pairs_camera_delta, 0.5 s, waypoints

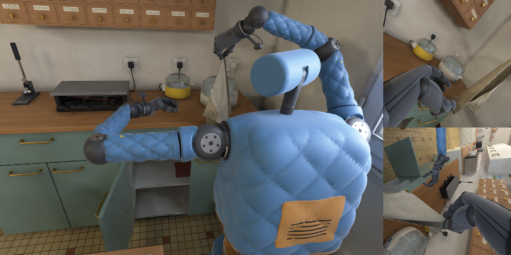R 133 -312 948, 1 24 97, -99 12 -2, 0, tips 16 39 125, 24 52 126, 6 49 125, -13 48 121. L -77 -95 1037, 96 24 16, 2 52 -86, 32, tips 17 -23 124, 26 -71 125, 6 -71 124, -15 -71 121. Camera 1462, 5 -86 -51

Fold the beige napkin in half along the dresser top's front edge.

R: position x=+0 y=+0 z=+0 thumb thumb_x=+3 thumb_y=+17 thumb_z=-6 index index_x=-1 index_y=-12 index_z=-4 middle middle_x=+0 middle_y=-6 middle_z=-3 ring ring_x=+0 ring_y=+1 ring_z=+0 | L: position x=+0 y=+0 z=+0 grip=+1 thumb thumb_x=+0 thumb_y=+0 thumb_z=+0 index index_x=+0 index_y=-1 index_z=+0 middle middle_x=+0 middle_y=+0 middle_z=+0 ring ring_x=+0 ring_y=+0 ring_z=+0
